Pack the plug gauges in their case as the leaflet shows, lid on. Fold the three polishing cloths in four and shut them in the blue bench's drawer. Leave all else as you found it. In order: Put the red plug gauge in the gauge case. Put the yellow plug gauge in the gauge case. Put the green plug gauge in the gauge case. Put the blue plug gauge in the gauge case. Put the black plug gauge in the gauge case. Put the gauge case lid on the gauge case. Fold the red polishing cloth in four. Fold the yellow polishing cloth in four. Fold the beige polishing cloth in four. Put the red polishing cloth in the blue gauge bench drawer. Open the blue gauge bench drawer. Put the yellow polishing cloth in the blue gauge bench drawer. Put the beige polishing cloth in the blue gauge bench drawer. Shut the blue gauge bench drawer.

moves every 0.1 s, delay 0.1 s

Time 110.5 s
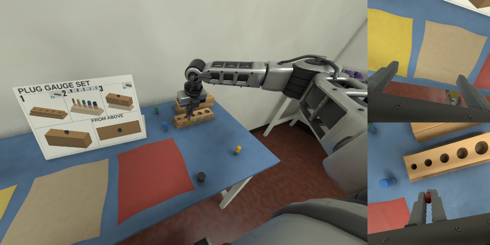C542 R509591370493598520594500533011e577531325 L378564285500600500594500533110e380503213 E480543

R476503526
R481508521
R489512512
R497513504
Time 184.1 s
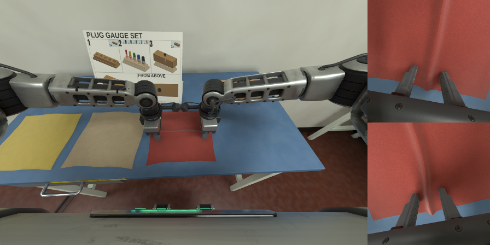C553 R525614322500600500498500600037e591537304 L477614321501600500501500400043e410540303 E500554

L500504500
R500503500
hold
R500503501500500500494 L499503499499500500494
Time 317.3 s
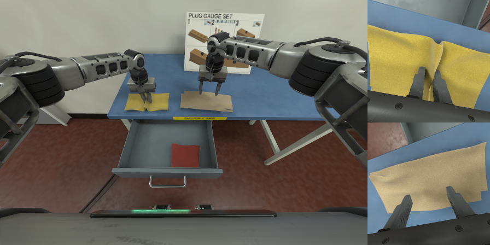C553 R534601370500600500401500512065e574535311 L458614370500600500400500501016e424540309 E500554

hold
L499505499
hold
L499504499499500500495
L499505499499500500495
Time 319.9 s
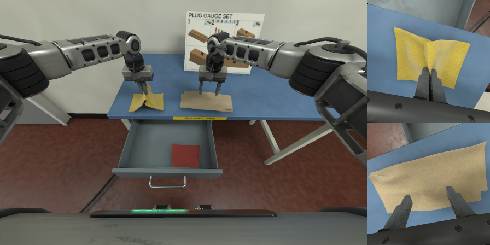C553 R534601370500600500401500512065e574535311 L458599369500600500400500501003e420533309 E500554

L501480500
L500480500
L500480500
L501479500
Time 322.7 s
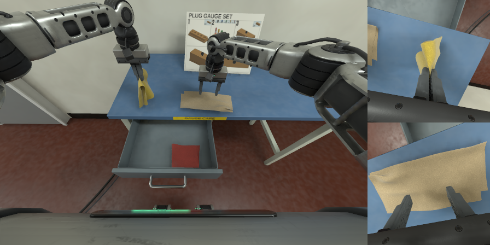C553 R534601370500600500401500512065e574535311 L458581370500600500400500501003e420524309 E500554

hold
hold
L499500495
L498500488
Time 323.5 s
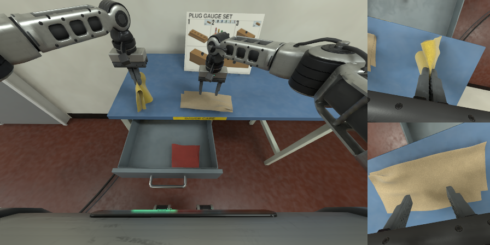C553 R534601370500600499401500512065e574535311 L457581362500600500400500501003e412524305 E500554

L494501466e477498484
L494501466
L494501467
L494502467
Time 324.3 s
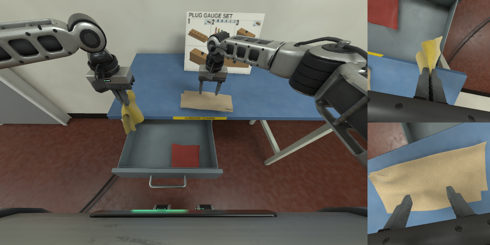C553 R534601370500600500401500512065e574535311 L451581332500600500400500502003e392523290 E500554

L493502466e486498481
L493503466
L494505469
L494508474499501500500
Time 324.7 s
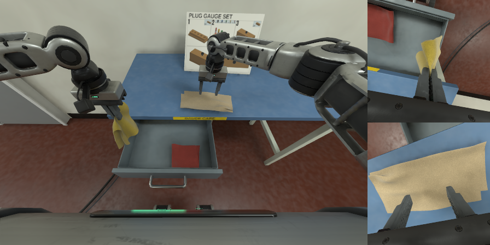C553 R534601370500600500401500512065e574535311 L448583317500600500400500502003e385523281 E500554

L495515482
L496522490
L496528496
L497531499
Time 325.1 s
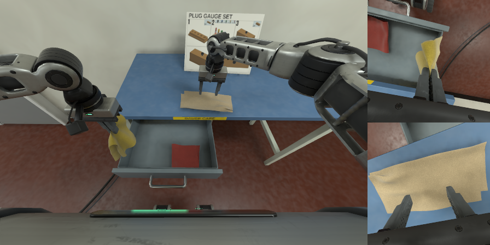C553 R534601370500600500401500512065e574535311 L445589309500600499400500503003e382526276 E500554

L498533500
L498534500
L499532500
L500528499e503508504
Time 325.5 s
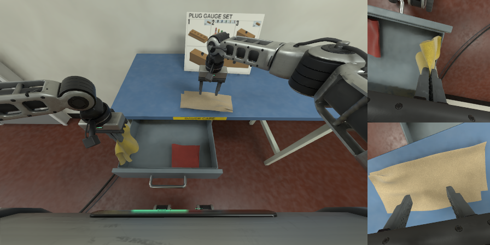C553 R534601370500600500401500512065e574535311 L444602308500600499400500503003e382532276 E500554

L500520499e502505503
L500513499e501502502
L500507500e500501501
hold
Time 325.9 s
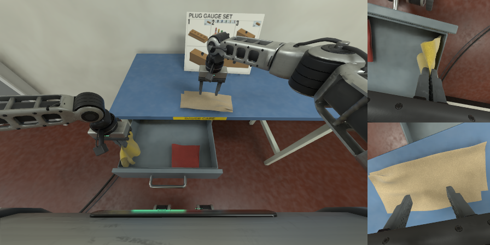C553 R534601370500600500401500512065e574535311 L444614308500600499400500503003e383534277 E500554

hold
hold
hold
hold
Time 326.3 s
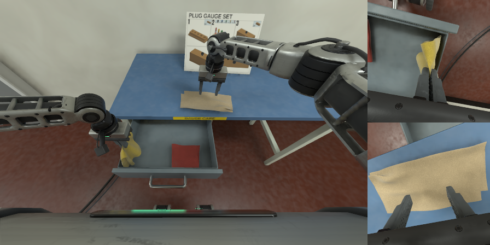C553 R534601370500600500401500512065e574535311 L444614308500600499400500503003e384535278 E500554

L502501500500500501500
L504503501501500502500
L508506501501500504500
L511508501500500505500
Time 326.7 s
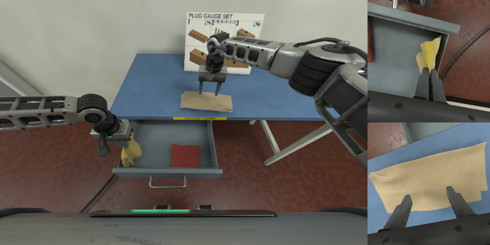C553 R534601370500600500401500512065e574535311 L445614308499600499400499503003e384535279 E500554

L512509502500500505500
L512509501500500505500
L512510501501500506500
L513511501501500506500
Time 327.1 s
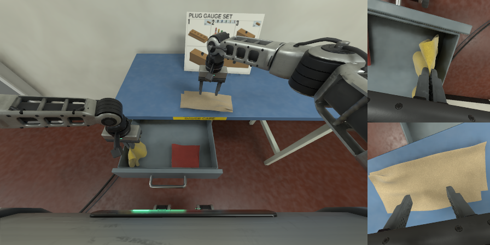C553 R534601370500600500401500512065e574535311 L450618309491600500400491503003e391538287 E500554

L513510501500500506500
L514510501500500505500
L513510501500500505500
L512511499500500505500
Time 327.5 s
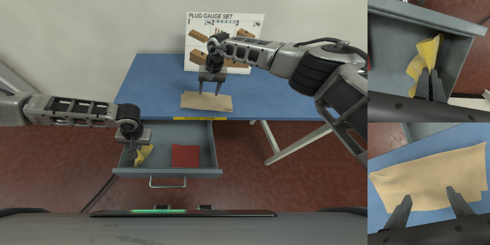C553 R534601370500600500401500512065e574535311 L456623309482598501402482502003e400542295 E500554

L513511499500500505500
L513511500500500505500
L513511500500500505500
L512511500501500505500
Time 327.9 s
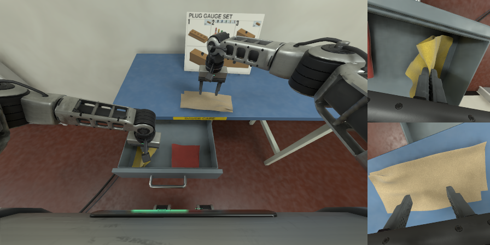C553 R534601370500600500401500512065e574535311 L462628309475597501403475502003e410547301 E500554

L512511500501500505500
L513512500500500505500
L513511500500500505500
L513511500500500504500
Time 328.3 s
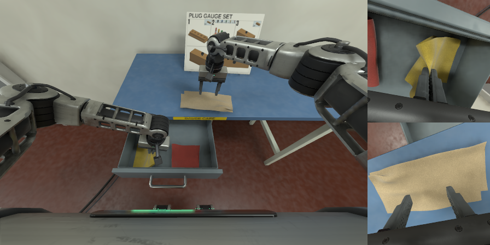C553 R534601370500600500401500512065e574535311 L467633309467594501406467502003e420552304 E500554

L513511500500500504500
L514510500500500505500
L514510500500500505500
L513510500500500505500
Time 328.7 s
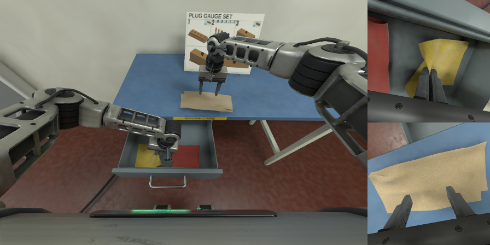C553 R534601370500600500401500512065e574535311 L473638309460592501408460502003e430556306 E500554

L512510499500500505500
L511509499501500504500
L508507500501500503500
L505505500500500502500
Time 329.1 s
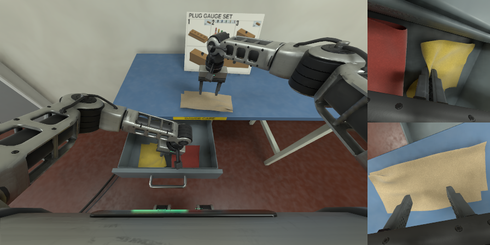C553 R534601370500600500401500512065e574535311 L479642309454589501411454501003e440560306 E500554

L502503500
hold
hold
L501499500499500500515
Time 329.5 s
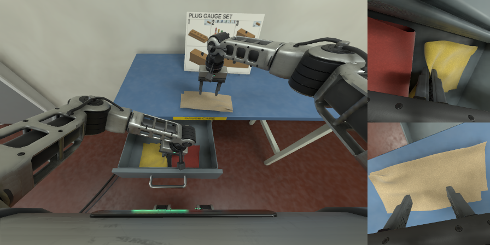C553 R534601370500600500401500512065e574535311 L480644309452588501412452501003e443562306 E500554

L502498500499501500519
L504496500
L505494500500500499504
L506489500500500498500
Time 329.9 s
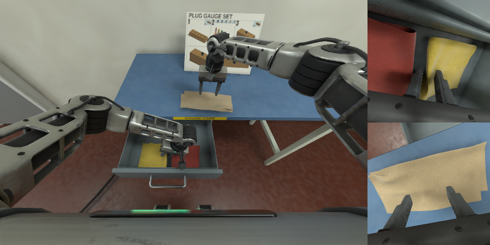C553 R534601370500600500401500512065e574535311 L481642309452588501412452503026e443561306 E500554

L506485500500500496500
L505480500500500493500
L504475500500500490500e479483505
L502470500500499487500e473479504
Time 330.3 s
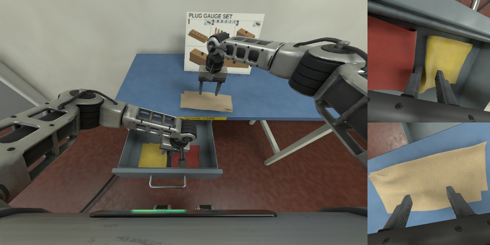C553 R534601370500600500401500512065e574535311 L484635309460592501408460503026e440558307 E500554

L500466500500499486504e468479501
L497464500499500486500e464481497
L494465500500499487500
L493475499501494492500
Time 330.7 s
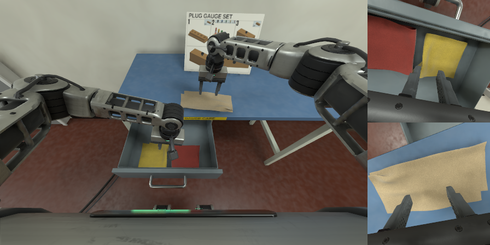C553 R534601370500600500401500512065e574535311 L483619309480598500402480502030e426549308 E500554

L493485499501488496500
L491490498501484498500
L489492497501484499505
L487493496502485499500
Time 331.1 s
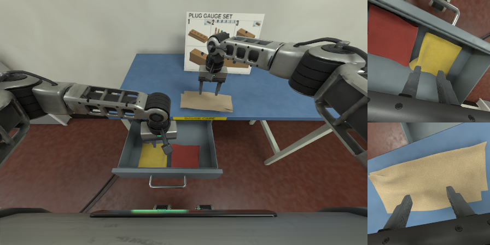C553 R534601370500600500401500512065e574535311 L479612308487599500402487483030e416545305 E500554

L485494496502485498500
L483495496502484498497
L482496496501484498500
L480497494501485499500
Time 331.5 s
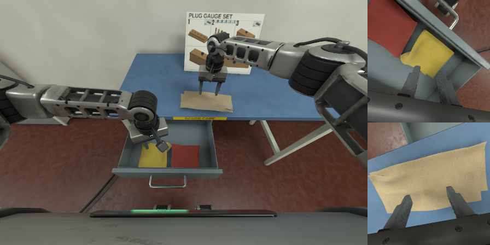C553 R534601370500600500401500512065e574535311 L472609306490599500409491460032e408544301 E500554

L479497493502485499500
L479498493502485498500
L478499494501484498500
L477500494501484498500
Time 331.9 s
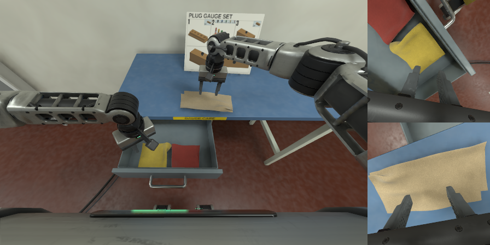C553 R534601370500600500401500512065e574535311 L463608303493600500421494439032e398543293 E500554

L477501494502485498500
L478501493502485499500
L478501493502485499500
L478501493502485498500
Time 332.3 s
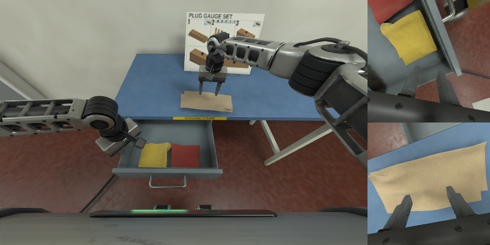C553 R534601370500600500401500512065e574535311 L453609301495600502438498422032e388542282 E500554

L478502493501485498500
L479502494501485498500
L480502495502484499500
L481502495502484499500
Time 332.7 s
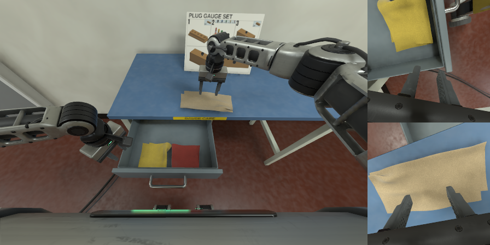C553 R534601370500600500401500512065e574535311 L443609298498600503458502409032e380539270 E500554

L483502495502485498500
L485502495502485498500
L487502495502485498500
L490501497502485498500
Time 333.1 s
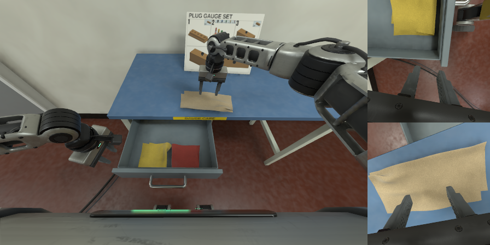C553 R534601370500600500401500512065e574535311 L436610296500600506481506402032e376536260 E500554

L492501498501486498500
L496501499500491499500
L499500500500497500500
L500500500
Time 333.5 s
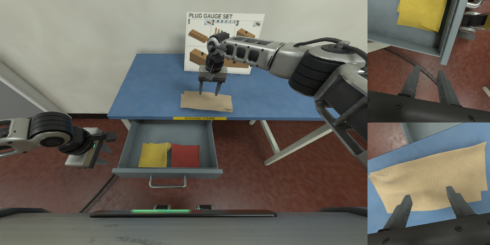C553 R534601370500600500401500512065e574535311 L433611295501600507498507400032e374534254 E500554

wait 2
R500503500
R500507500
R500513500
R500518500
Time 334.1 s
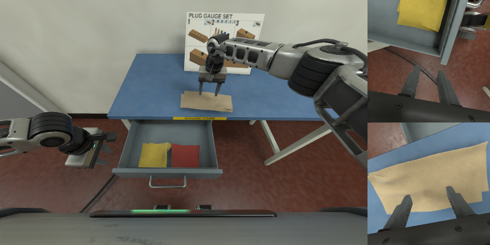C553 R534603370500600500401500512065e573536311 L433611295500600508498508400032e374534254 E500554

R500520500
R500519500
R500515500
R500509501
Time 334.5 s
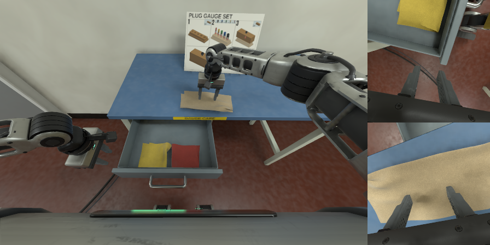C553 R534611370500600499401500512065e572540310 L433611295500600508498508400032e374534254 E500554

R500504500
hold
hold
R500500500
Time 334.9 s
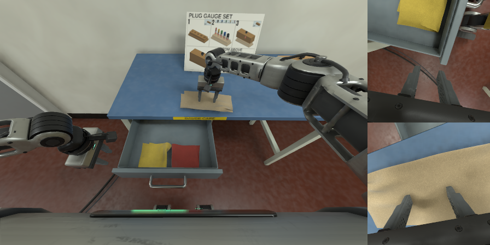C553 R534613370500600500401500512065e571541310 L433611295500600508498508400032e374534254 E500554

R500502500
R500503500
R500504500
R500504500
R500505500
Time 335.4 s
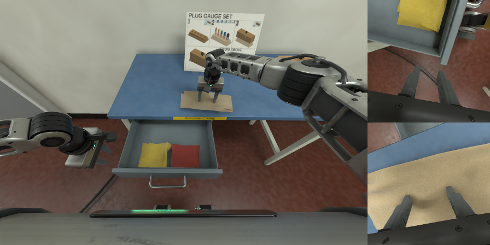C553 R534614370500600500401500512065e570542310 L433611295500600508498508400032e374534254 E500554

R500505500500500500492
hold
R500504500
R500504500500500500497
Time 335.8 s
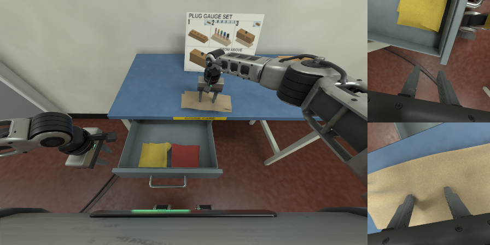C553 R534614370500600500401500512057e571542310 L433611295500600508498508400032e374534255 E500554

hold
hold
R500504499500500500494
hold
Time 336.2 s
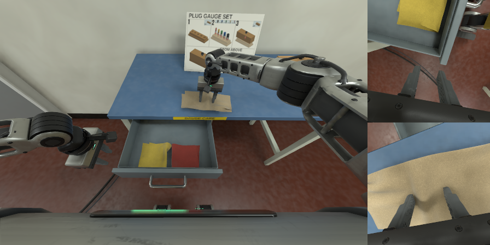C553 R534614370500600500401500512055e571542310 L433611295500600508498508400032e374534255 E500554

R501504500499500500492
hold
R500504499500500500491
hold
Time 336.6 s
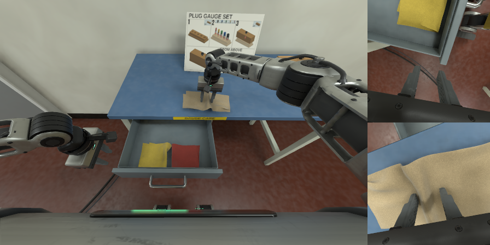C553 R534614370500600500401500512041e570542310 L433611295500600508498508400032e375534255 E500554

R500504499500500500492
hold
R501505500499500500492
hold
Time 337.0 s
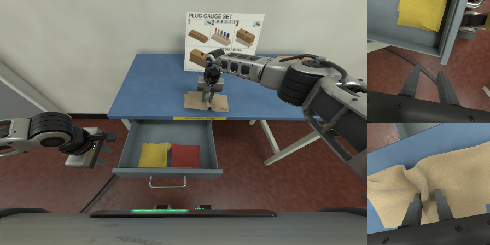C553 R534614370500600500401500512025e571542310 L433611295500600508498508400032e374534255 E500554

R500504499500500500493
hold
R500504499500500500497
hold
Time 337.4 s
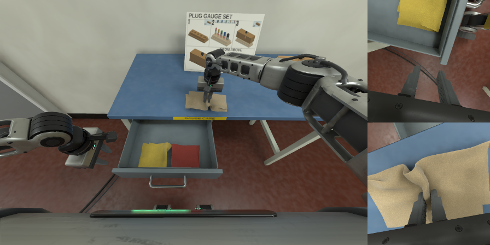C553 R534614370500600500401500512011e571542310 L433611295500600508498508400032e374534255 E500554

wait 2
R500505500
hold
R500504499
hold
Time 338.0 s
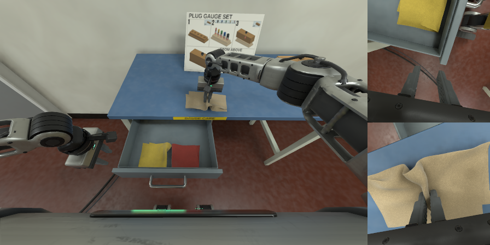C553 R534614370500600500401500512008e571542310 L433611295500600508498508400032e374534255 E500554

hold
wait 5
R500505500
hold
R500504499
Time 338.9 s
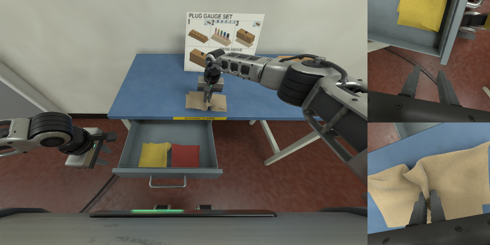C553 R534614370500600500401500512008e571542310 L433611295500600508498508400032e374534255 E500554

hold
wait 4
R500505500
hold
hold
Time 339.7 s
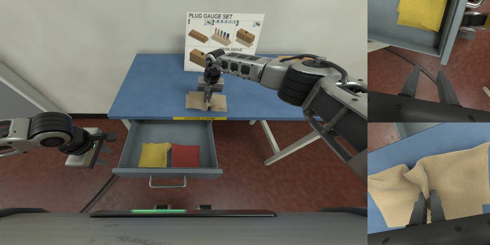C553 R534614370500600500401500512008e571542310 L433611295500600508498508400032e374534255 E500554

R500504499
hold
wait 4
R500505500
hold
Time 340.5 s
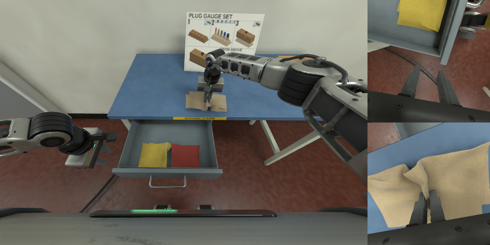C553 R534614370500600500401500512008e571542310 L433611295500600508498508400032e374534255 E500554

R500504499
hold
hold
hold
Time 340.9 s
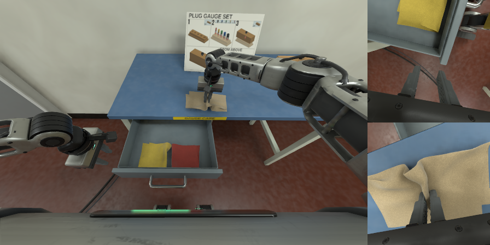C553 R534614370500600500401500512007e571542310 L433611295500600508498508400032e374534255 E500554

hold
hold
R500505500
hold
hold
R500504500
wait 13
R500501500
R500497500
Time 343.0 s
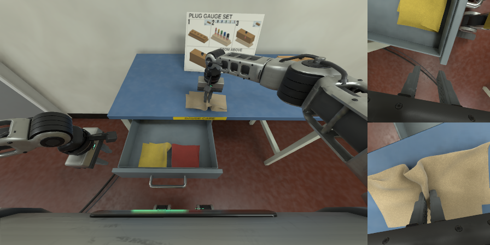C553 R534614370500600500401500512007e571542310 L433611295500600508498508400032e374534255 E500554

R499490500
R499483500500500500495
R500480499
R500479500
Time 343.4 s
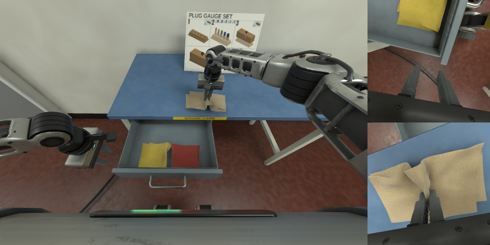C553 R534610370500600500401500512004e572540310 L433611295500600508498508400032e374534254 E500554

R500479500
R500478501500499499500
R499479500500498499500
R499479499500498500500
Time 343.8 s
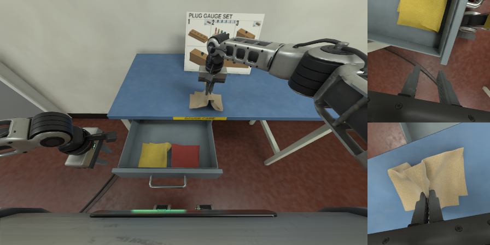C553 R534601370501600500401500512004e574535311 L433611295500600508498508400032e374534254 E500554

R501479498499497500500
R501478499500497500500
R500479499500497500500
R499479499500497500500
